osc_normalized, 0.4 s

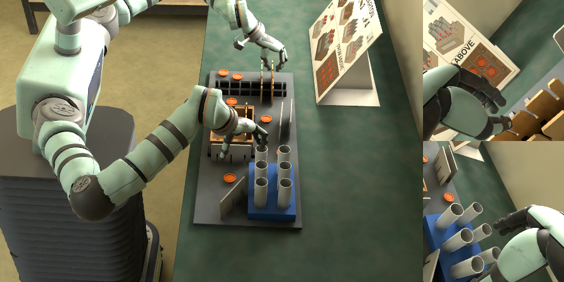R 533 -258 214, 0 0 -100, 86 51 0, 81, tips 13 -10 103, 18 89 104, 3 90 105. L 617 217 106, 8 0 -100, -100 0 -8, 13, tips 13 -27 105, 20 -52 105, 6 -52 105. Base. Camera 544 -1227 1146, -6 73 -68, 100 7 -2

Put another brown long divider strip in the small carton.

[0.000, 0.000, 0.000, 0.000, 0.000, 0.000, -1.00, 0.000, 0.000, 0.000, 0.000, 0.000, 0.000, 0.000, 0.000, 0.000, -0.002, -0.006, -0.162, 0.000, 0.000, 0.000, 0.68, 0.000, 0.000, 0.000, 0.000, 0.000, 0.000, 0.000, 0.000, 0.000, 0.000, 0.000, 0.000]
